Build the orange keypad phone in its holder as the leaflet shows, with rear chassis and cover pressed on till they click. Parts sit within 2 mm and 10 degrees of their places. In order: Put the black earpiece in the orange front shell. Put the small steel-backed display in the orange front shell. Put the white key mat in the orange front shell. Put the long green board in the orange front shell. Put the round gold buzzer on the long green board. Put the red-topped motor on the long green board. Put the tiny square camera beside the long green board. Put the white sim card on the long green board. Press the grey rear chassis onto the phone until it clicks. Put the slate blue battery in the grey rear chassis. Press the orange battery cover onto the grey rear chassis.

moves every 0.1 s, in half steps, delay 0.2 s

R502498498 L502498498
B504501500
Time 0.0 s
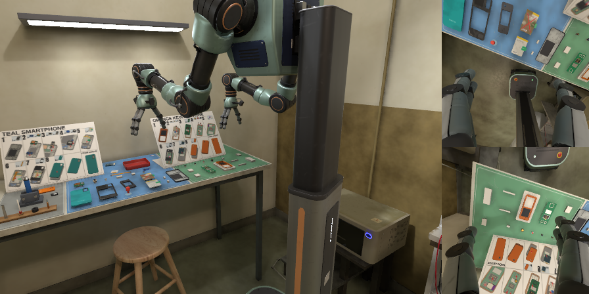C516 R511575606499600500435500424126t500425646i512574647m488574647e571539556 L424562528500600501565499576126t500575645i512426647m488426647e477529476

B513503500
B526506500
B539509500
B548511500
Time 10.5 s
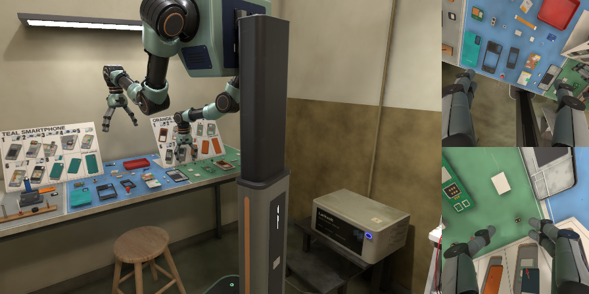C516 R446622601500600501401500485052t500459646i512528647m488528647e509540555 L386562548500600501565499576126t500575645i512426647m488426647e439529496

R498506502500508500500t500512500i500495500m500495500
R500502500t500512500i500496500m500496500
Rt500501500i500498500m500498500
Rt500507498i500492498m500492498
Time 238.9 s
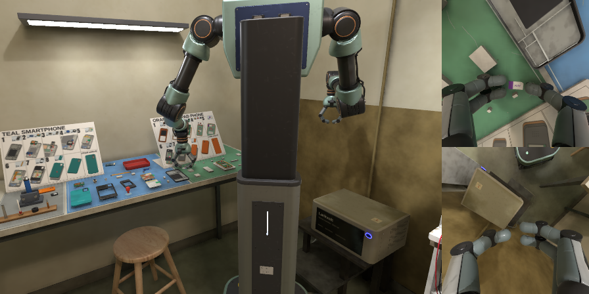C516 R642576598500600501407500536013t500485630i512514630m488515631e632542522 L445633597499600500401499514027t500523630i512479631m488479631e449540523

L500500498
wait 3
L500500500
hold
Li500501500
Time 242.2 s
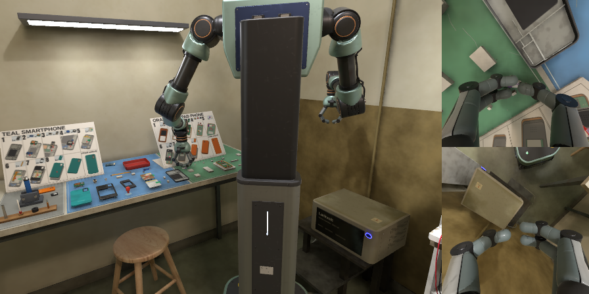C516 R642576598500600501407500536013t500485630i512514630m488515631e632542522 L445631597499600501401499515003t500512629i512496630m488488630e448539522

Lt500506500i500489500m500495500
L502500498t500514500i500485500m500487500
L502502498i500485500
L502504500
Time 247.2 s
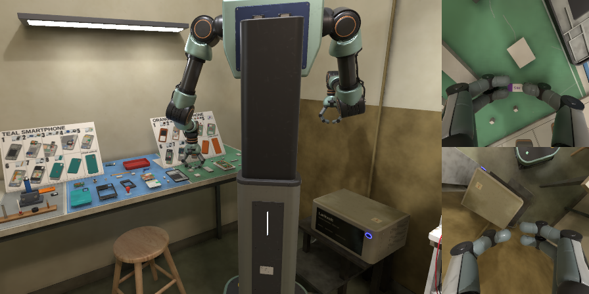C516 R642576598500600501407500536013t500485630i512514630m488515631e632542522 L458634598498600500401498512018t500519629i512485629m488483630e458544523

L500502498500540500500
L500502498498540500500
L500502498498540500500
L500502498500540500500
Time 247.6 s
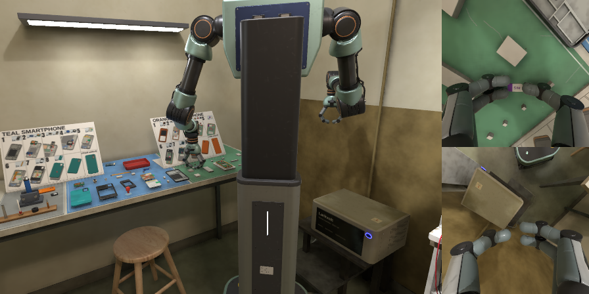C516 R642576598500600501407500536013t500485630i512514630m488515631e632542522 L459634598499600501409498542018t500519629i512485629m488483630e458544523

L498502498500540500500
L498502498500540500500
L498502498500540500500
L498502500500540500500
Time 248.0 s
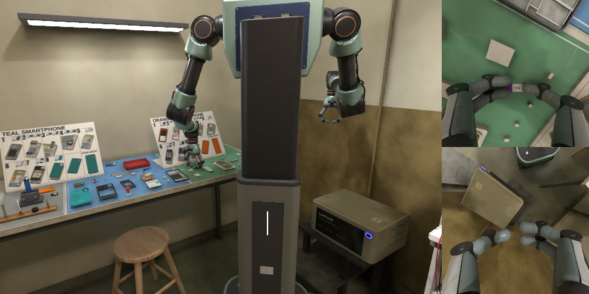C516 R643576598500600501407500536013t500485630i512514630m488515631e632542522 L460634598499600501422498562018t500519629i512485629m488483630e458544523

L498502498500532500500
L500502498500524500500
L499502496500514500500
hold
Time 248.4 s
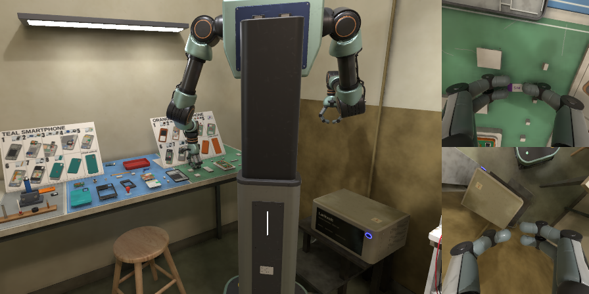C516 R643576598500600501407500536013t500485630i512514630m488515631e632542522 L460634599499600501443498582018t500519629i512485629m488483630e458544523

hold
Lm500502500
Lt500499500m500501500
Lt500501500i500499500m500499500
L499500496
L500496498
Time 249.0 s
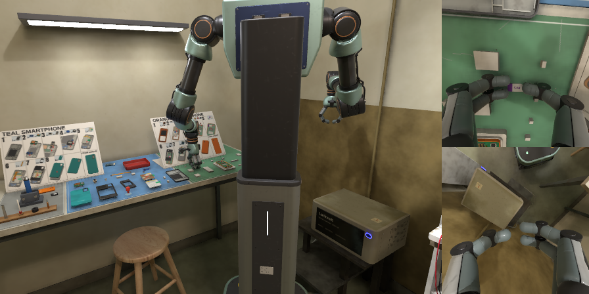C516 R642576598500600501407500536013t500485630i512514630m488515631e632542522 L460634599499600502448498586018t500519629i512484629m488483630e458544523

L500492498
L500490498500498500500i500499500
L500492498500490500500i500498501m500500501
L502494498500480500500
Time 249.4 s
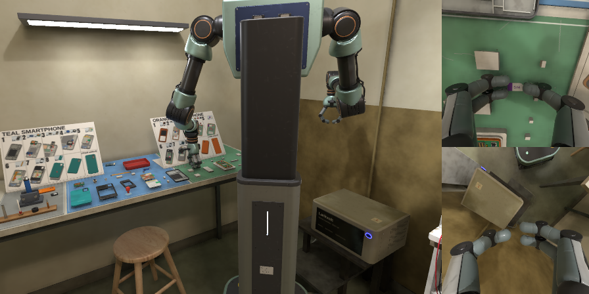C516 R642576598500600501407500536013t500485630i512514630m488515631e632542522 L460634599499600501448498586020t500519629i512484629m488482629e458544523

L502496498500470500500t500500501m500500501
L500498498500464500500
L500498498500462500500m500499500
L500498500500460500500
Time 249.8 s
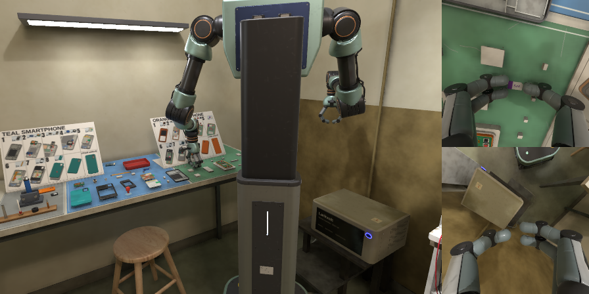C516 R642576598500600501407500536013t500485630i512514630m488515631e632542522 L460633599499600501435499576021t500520629i512482630m488482631e457544523

L502498500500460500500
L502498500500460500500
L502498500500460500500
L500498500500460500500
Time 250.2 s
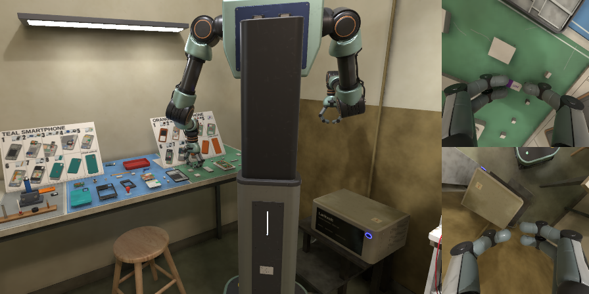C516 R642576598500600501407500536013t500485630i512514630m488515631e632542522 L459633599499600500418499558021t500520630i512482630m488481630e458544523

L500498498500462500500
L500496498500460500500
L500496498500460500500
L500498498500460500500
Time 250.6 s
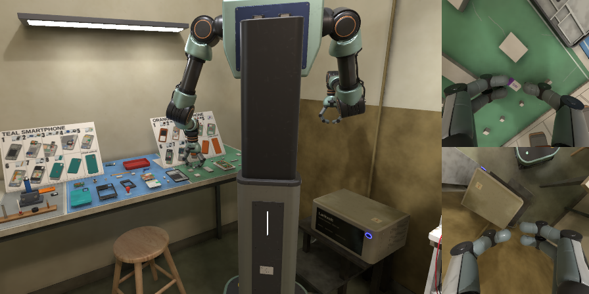C516 R642576598500600501407500536013t500485630i512514630m488515631e632542522 L459633599499600500404499529021t500520630i512482630m488481630e458544523

L502498500500460500500
L502498500500460500500
L502498500500460500500
L502500498500460500500
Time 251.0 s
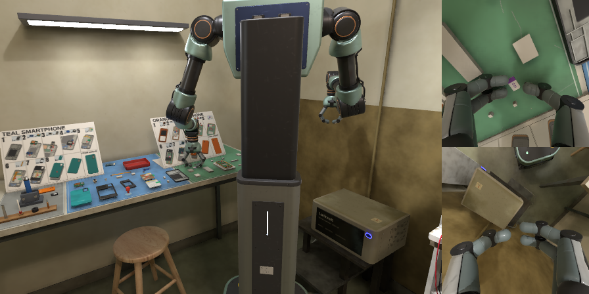C516 R642576598500600501407500536013t500485630i512514630m488515631e632542522 L458632599499600499400499501021t500520630i512482630m488481630e458544524

L502498500502460500500
L500498500502460500500
L500498498500460500500
L502498498500462500500
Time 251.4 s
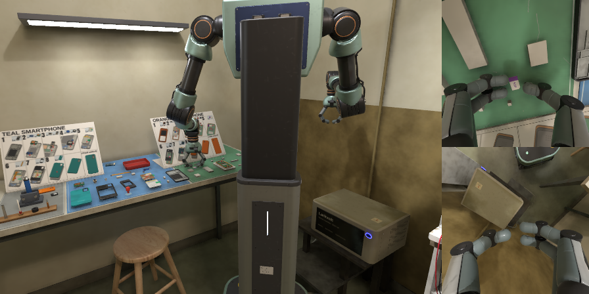C516 R642576598500600501407500536013t500485630i512514630m488515631e632542522 L458632599499600499404499473021t500520630i512482630m488481630e458544524

L502498500500468500500
L500498498500474500500
L500498498500484500500
hold
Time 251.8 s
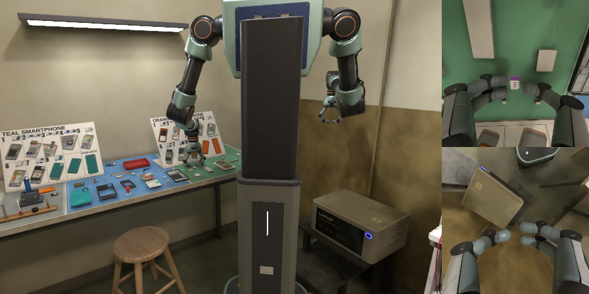C516 R642576598500600501407500536013t500485630i512514630m488515631e632542522 L458632599499600499414499449021t500520630i512482630m488481630e458544524

hold
L502502498
L502504498502498500500
L500506498
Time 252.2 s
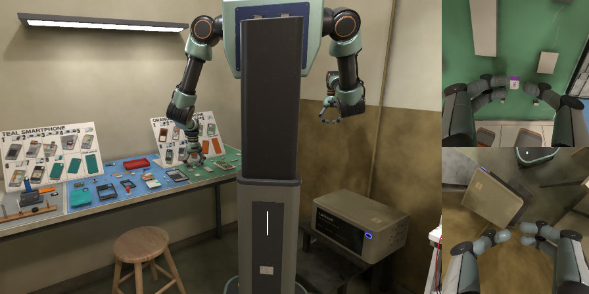C516 R642576598500600501407500536013t500485630i512514630m488515631e632542522 L458632599499600499416499445021t500520630i512482630m488481630e458544524

L500504498
L500504500
L500504500
hold
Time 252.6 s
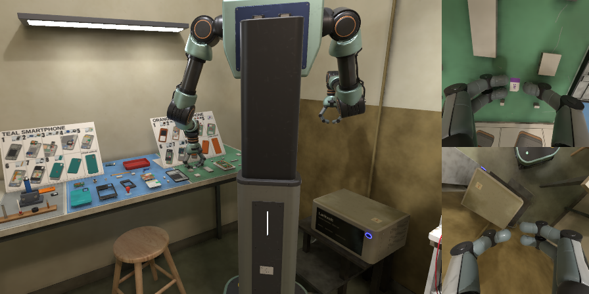C516 R642576598500600501407500536013t500485630i512514630m488515631e632542522 L458634599499600500417499444021t500520630i512482630m488481630e459544524

Lt500501500
Li500499500
Li500499501m500500501
hold
Li500498501m500500501
Lt500496501i500503501m500504501
Lt500495501i500504501
Lm500505500
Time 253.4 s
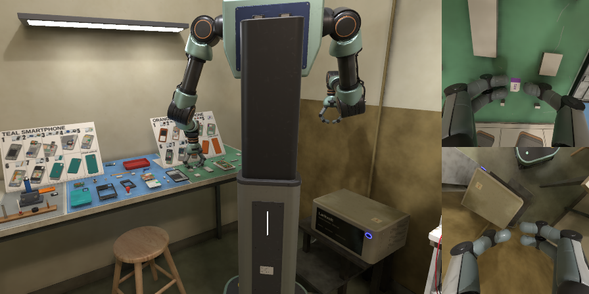C516 R643576598500600501407500536013t500485630i512514630m488515631e632542522 L458634599499600500417499444021t500520629i512482630m488481630e459544524

Lt500496500i500505500m500505500
Lt500497500m500505500
Lt500497500m500503500
Lt500501500i500501500m500501500
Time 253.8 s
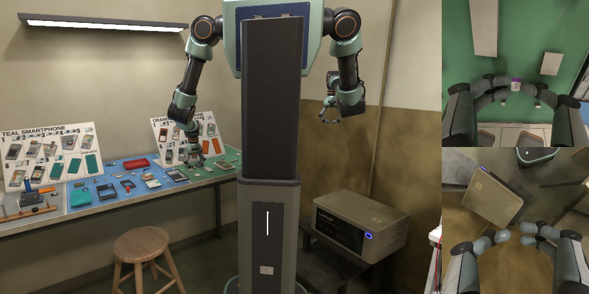C516 R643576598500600501407500536013t500485630i512514630m488515631e632542522 L458634599499600500417499445014t500516630i512485631m488485631e459544524

Lt500499499i500502499m500502499
hold
Lt500497499i500503499m500503499
hold
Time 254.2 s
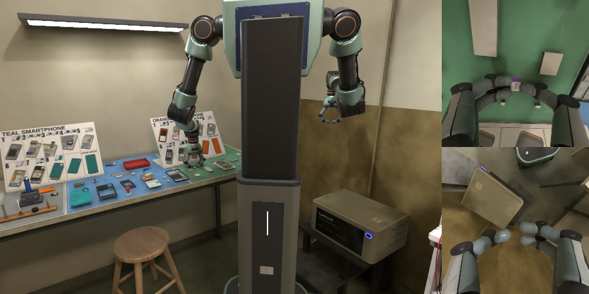C516 R643576598500600501407500536013t500485630i512514630m488515631e632542522 L458634599499600500417499444010t500515629i512488630m488488630e459544524

hold
L499498496
L499496496
L500494498
L500492498
